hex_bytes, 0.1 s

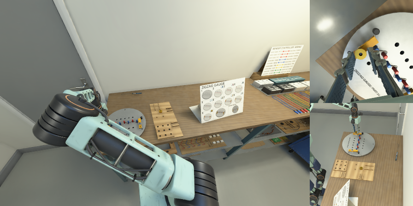R -342 624 425, 0 100 0, 21 0 98, 35. Base. Camera 694, 0 69 72, 100 0 0

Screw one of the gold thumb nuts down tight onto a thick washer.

800800800800800800AF1800800800
